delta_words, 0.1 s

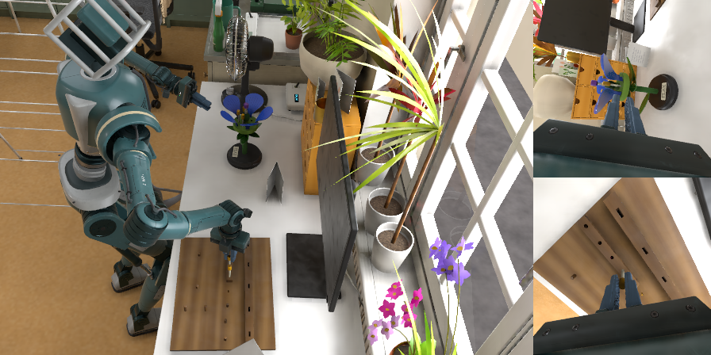R -43 1304 929, 0 100 0, 93 0 -37, 11. L -158 1165 1511, 84 24 -48, -21 97 12, 11. Base. Camera 2111, 4 71 70, 100 -6 0

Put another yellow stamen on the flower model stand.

R up 2 tipaway 0 close 3 B500500500
